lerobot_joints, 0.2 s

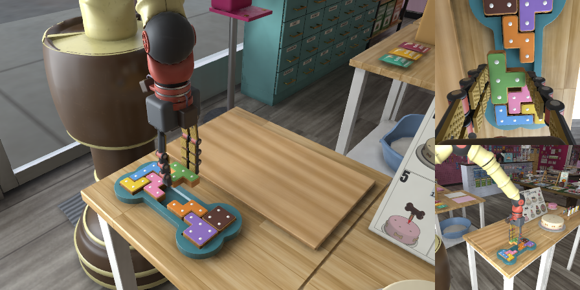R joints 46 25 32 82 1 40 -22, 450 -439 88, 0 1 -100, -42 -91 -1, 50. Torso joints 260. Camera 713 -966 569, -26 77 -58, 94 33 1
{"j1.pos": 46.5, "j2.pos": 25.4, "j3.pos": 32.2, "j4.pos": 82.3, "j5.pos": 0.5, "j6.pos": 40.3, "j7.pos": -22.1, "grip.pos": 38, "t1.pos": 259.9}

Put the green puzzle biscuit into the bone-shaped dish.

{"j1.pos": 47.9, "j2.pos": 26.3, "j3.pos": 32.7, "j4.pos": 82.1, "j5.pos": 0.2, "j6.pos": 38.8, "j7.pos": -23.8, "grip.pos": 33, "t1.pos": 259.9}
